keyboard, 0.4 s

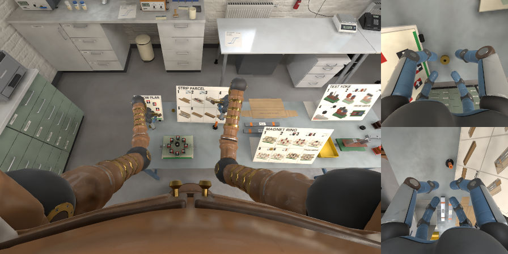R 237 869 526, 0 100 0, 71 0 71, 46, tips 0 -32 179, 32 0 179, 0 33 179, -32 0 179. L -320 1054 560, 0 100 0, 64 0 -77, 69, tips 0 49 179, 38 0 179, 0 -40 179, -40 0 179. Base. Head 0 63. Camera 1106, 0 89 45, 100 0 0

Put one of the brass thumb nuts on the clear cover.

L> f17 w1 x27 thumb 0 -13 -1 index -6 0 -2 middle 0 7 -2 ring 8 0 -2
